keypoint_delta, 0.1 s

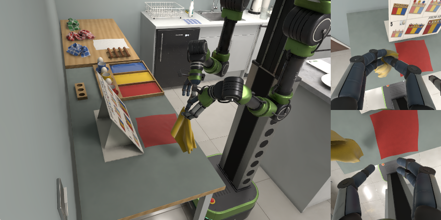R 160 623 957, -15 99 -2, -16 0 99, 48, tips 0 -33 145, 12 32 146, -12 32 147. L 134 602 794, -64 77 -5, -8 0 100, 0, tips 0 4 141, 12 -6 144, -12 -8 145. Base. Camera 1685, 5 60 80, 100 -8 0

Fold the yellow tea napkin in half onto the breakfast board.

R518513496468491491456491479t500500500i500500500m500500500 L500500500500500500500500500t500486492i500512494m500514493
